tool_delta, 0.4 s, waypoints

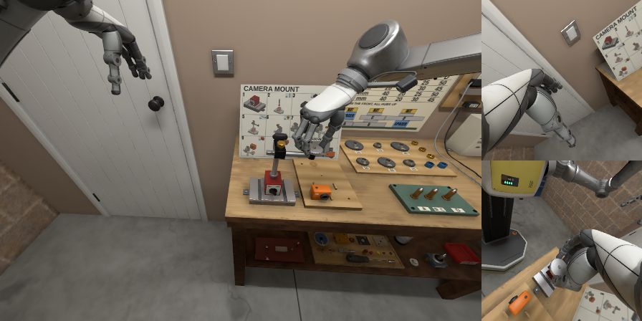R 188 266 375, 2 100 -1, -95 1 -31, 35, tips 14 25 134, 26 76 135, 7 76 135, -11 46 60. L -262 131 460, 0 100 0, -5 0 -100, 104, tips 9 10 133, 25 -112 135, 7 -113 135, -11 -113 131. Base. Camera 485, 0 64 77, 100 0 0

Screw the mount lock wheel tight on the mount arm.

R501499500498500604485t499507498i499497499m500498499r500500500 L500499500500500500500 B500501500
